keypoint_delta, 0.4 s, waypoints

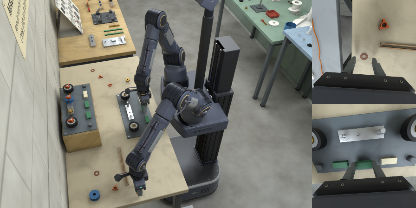R -71 1267 1214, 0 100 0, -26 0 97, 49. L -79 1264 690, 0 100 0, -26 0 96, 49. Camera 1304, 0 71 70, 100 0 0

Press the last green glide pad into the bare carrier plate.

R502512502497500509503500491 L500524500
